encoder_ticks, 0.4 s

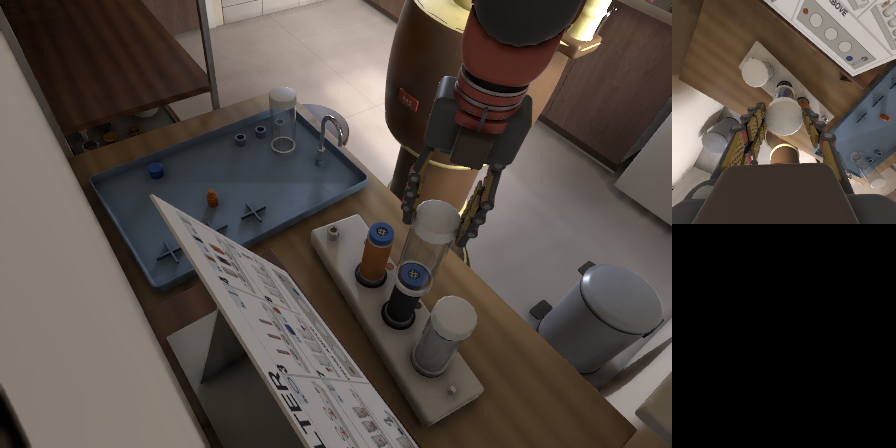R joints -37 22 29 81 0 48 0, 527 379 303, 0 0 -100, 61 -79 0, 57. Torso joints 379. Base. Camera 873 583 720, -42 -48 -77, -81 58 8
1624,2295,2378,2968,2049,2598,2043,57,379,0,0,2048

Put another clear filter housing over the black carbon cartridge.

1623,2319,2396,2965,2046,2559,1426,46,379,0,0,2048
